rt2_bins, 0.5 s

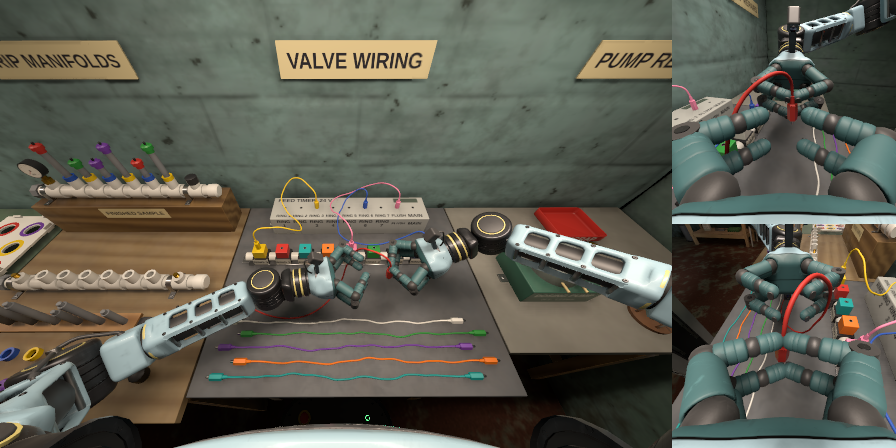R 375 -112 144, -16 88 -44, 98 17 -1, 0, tips 18 -8 107, 19 7 106, -19 5 110, -19 -4 109. L 378 -74 156, 20 -98 1, -98 -20 2, 27, tips 19 22 109, 19 -21 109, -19 -21 109, -19 21 109. Base. Head 0 49. Camera 131 0 590, 66 0 -75, 0 -100 0

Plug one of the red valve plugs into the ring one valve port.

0 128 128 128 128 128 128 255 128 128 128 128 128 128 128 128 128 128 128 128 127 93 109 122 133 122 215 128 123 128 128 132 128 128 132 128 128 123 128 128 128 128 128 128
